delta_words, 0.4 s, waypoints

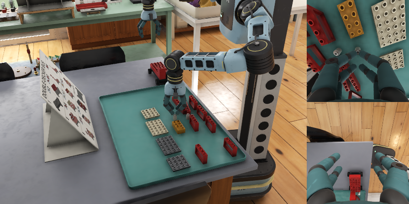R -39 589 1702, 0 100 0, 95 0 30, 80, tips 19 -48 131, 19 48 131, -19 48 131, -19 -48 131. L 68 708 1091, 0 100 0, -100 0 5, 4, tips 19 10 131, 19 -10 131, -19 -10 131, -19 10 131. Base. Camera 1510, -2 52 85, 100 3 0

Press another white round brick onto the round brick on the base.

R right 0 tipaway 1 open 1i500501500m500500500r500499500 L down 4 tipaway 0 close 1t500499499i500500500m500500500r500500500 B500500500
